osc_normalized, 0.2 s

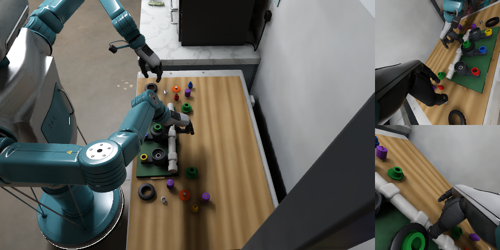R 554 -13 75, 0 -1 -100, 100 7 0, 60, tips 8 -4 125, 15 99 125, 6 43 74. L 457 207 152, 0 0 -100, -87 49 -1, 22, tips 15 -21 124, 15 -72 126, 7 -44 74. Base. Camera 526 -588 900, 6 60 -80, 100 -6 3

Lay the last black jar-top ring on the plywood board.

[0.007, 0.137, -0.001, 0.000, 0.000, 0.000, -0.19, 0.016, 0.007, 0.002, 0.000, 0.000, 0.000, 0.000, 0.000, 0.000, 0.002, -0.002, -0.001, 0.000, 0.000, 0.000, 0.55, 0.000, 0.000, 0.000, 0.000, 0.000, 0.000, 0.000, 0.000, 0.000, 0.000, 0.000, 0.000]
